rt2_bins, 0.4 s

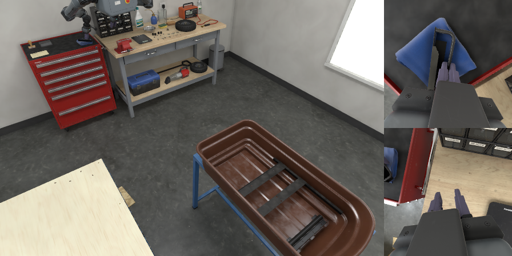R 428 -166 1086, 47 10 -87, 20 -98 0, 31. L 547 98 994, 24 17 -96, 57 -82 0, 6. Base. Camera -1992 1186 2049, 50 -54 -68, -73 -69 0

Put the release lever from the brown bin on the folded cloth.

0 128 128 128 128 128 128 170 128 128 132 128 128 128 255 128 128 128
